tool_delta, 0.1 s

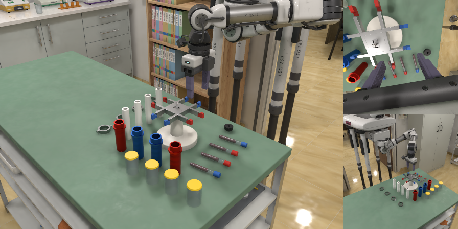R 80 431 908, 0 100 0, 64 0 77, 70. Base. Camera 608, 0 50 87, 100 0 0

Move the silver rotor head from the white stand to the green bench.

R527462502500501504507 B500500500
